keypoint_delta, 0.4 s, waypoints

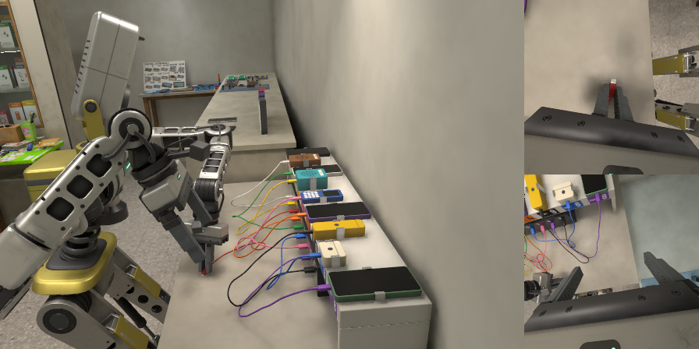R -123 325 561, 42 91 3, 5 1 -100, 110. L -186 595 852, -9 97 -24, -94 0 34, 11. Base. Camera 610, -2 37 93, 100 6 0

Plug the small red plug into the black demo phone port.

R500500500500500504500500495 L485446539526499487508499504 B500500500
